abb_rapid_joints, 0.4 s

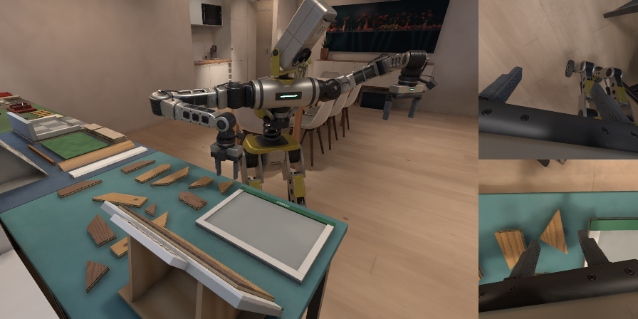R joints 83 87 -93 140 -99 84 -89, 272 -301 63, 0 0 -100, 61 79 0, 61. L joints 21 109 -3 118 115 -98 26, 297 396 250, 0 0 -100, 0 -100 0, 110. Torso joints 380. Base. Camera 1097 -435 531, -88 19 -44, 22 98 -1
T_ROB_R: MoveAbsJ [82.5,86.7,-93.3,139.7,-98.5,83.6,-88.8], vmax, fine, tool0;
T_ROB_R: g_MoveTo 61.4;
T_ROB_L: MoveAbsJ [21.2,109.1,-2.6,118.2,115.1,-98.0,25.9], vmax, fine, tool0;
T_ROB_L: g_MoveTo 110.0;
Set_torso [379.9];
Set_base [0.0,0.0,0.0];

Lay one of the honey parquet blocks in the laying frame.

T_ROB_R: MoveAbsJ [77.0,88.2,-97.1,136.7,-105.1,76.9,-90.5], vmax, fine, tool0;
Set_base [0.2,0.0,0.0];
